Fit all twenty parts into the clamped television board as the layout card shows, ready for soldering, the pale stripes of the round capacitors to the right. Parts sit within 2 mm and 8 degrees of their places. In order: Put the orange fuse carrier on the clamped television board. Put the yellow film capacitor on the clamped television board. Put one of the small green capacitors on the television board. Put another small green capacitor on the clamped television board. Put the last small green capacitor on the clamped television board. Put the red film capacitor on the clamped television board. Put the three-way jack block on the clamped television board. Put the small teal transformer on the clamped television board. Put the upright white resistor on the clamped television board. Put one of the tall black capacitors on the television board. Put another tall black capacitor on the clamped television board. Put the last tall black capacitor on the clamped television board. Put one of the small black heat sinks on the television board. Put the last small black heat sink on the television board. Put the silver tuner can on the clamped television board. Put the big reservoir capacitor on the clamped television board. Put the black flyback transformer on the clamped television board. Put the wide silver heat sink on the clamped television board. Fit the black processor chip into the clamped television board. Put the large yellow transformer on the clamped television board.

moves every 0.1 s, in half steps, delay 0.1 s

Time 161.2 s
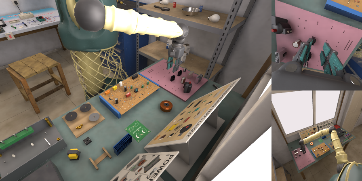C542 R566632454499600500432499573035e465539400

R583500560
R574500554
R559504543
R543506533
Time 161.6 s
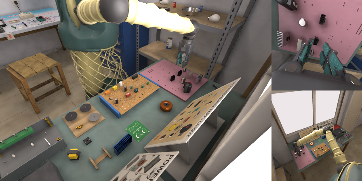C542 R583632467499600500432499573033e485536410

R528512520e529512514
R517520513
R510532507
R507542504
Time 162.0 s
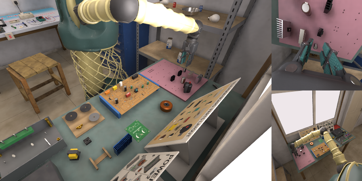C542 R590635472499600500432499573033e493537415

R503534503
R499524502
R498510501
hold
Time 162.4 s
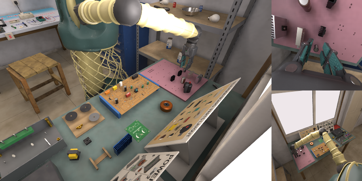C542 R591642473499600500431499573033e495540415

R500498500
hold
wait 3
R499506502
R499512502500500500496
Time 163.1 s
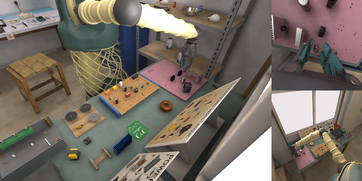C542 R591643473500600500431500573033e495540415

R499520502
R499524502
R499522502
R499516502
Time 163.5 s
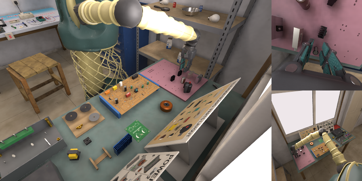C542 R591647473499600500431500573029e496542416

hold
R498502499498500499503
R500498500498500499483
R499498502
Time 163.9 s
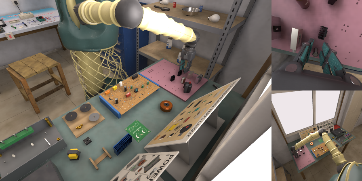C542 R590649473500600499431500573033e497543416

hold
hold
hold
R500500500500500500493
R500500500500500500504
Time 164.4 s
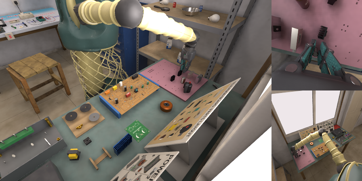C542 R591649473500600499431500573017e497543416

hold
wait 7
R498492501
R498482501
R500468500
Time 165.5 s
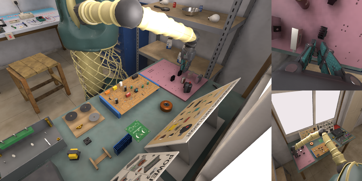C542 R590649473500600499431500573017e496543416

R500456500
R493454496
R484460489
R469472477
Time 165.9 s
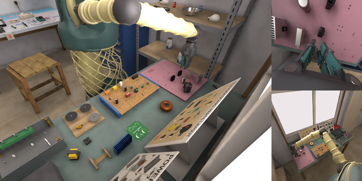C542 R590640472500600499432500573017e494539415

R454480462
R438490447502500501500
R428496438e415514449
R421500434
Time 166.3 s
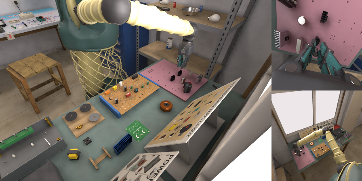C542 R580636465500600500431500573017e482537408

R419500434
R421496434
R423496435
R421498434
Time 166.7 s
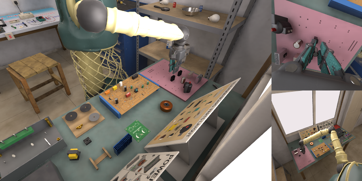C542 R563636450500600500431500573017e461541398

R417500431
R417500431
R421500432
R425500435
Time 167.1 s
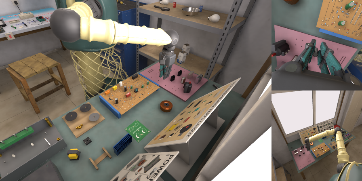C542 R546635435500600500431500573017e438547391

R424498437
R422498437
R421500434
R428500438
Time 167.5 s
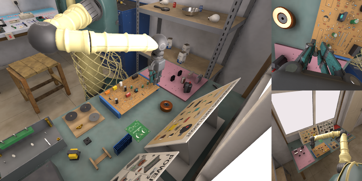C542 R529635421500600500431500573017e415559388

R438500447
R452502457
R462504466
R475506478
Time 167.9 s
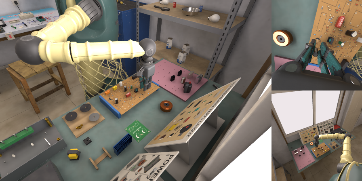C542 R516636410500600501431500573017e397571390

R485510487
R493514494
R499516498
R502510501
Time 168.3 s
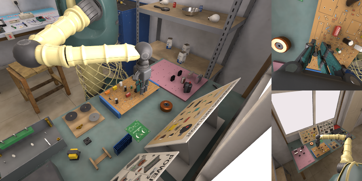C542 R512638406500600500431500573017e392575391

hold
hold
hold
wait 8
R500500500
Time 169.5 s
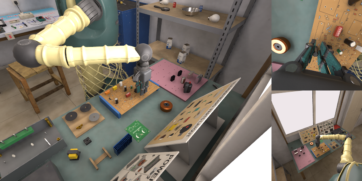C542 R512640406500600500431500573017e393575391

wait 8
R500502500500498500500
R500506500
R500506500
R500508500
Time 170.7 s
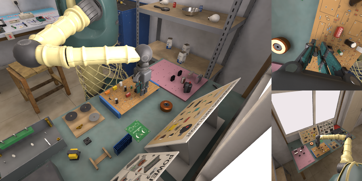C542 R512641405500600500431500572017e393575391

R500510500
R500510500
R500508500
hold
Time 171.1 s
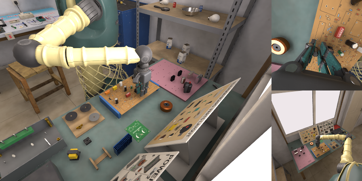C542 R512642405500600500431500572017e393575391

hold
R500504500498500499514
R500504500498500499509
hold
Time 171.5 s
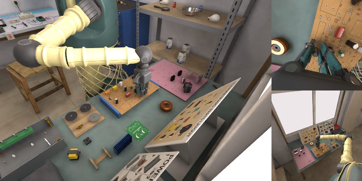C542 R512642405500600500431500572031e393575391

R501498502
hold
hold
R499498502500500500505
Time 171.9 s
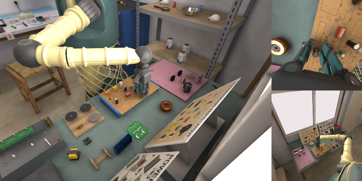C542 R512643405500600500431500572029e393575391

hold
hold
hold
R500490500
R500482500
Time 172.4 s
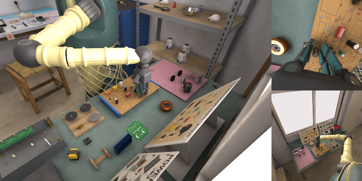C542 R512643405500600500431500572026e393575391

R500474500
R501470502
R503468503
R505468505
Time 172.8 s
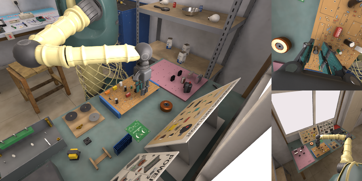C542 R512638405500600500431500572026e392575391

R515476514
R530484527499500502504
R545494540
R558498552
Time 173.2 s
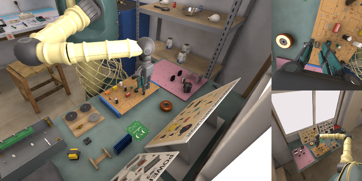C542 R515633408500600500431500572027e397571390

R568500563
R577500567e599440496
R581500566
R582498564
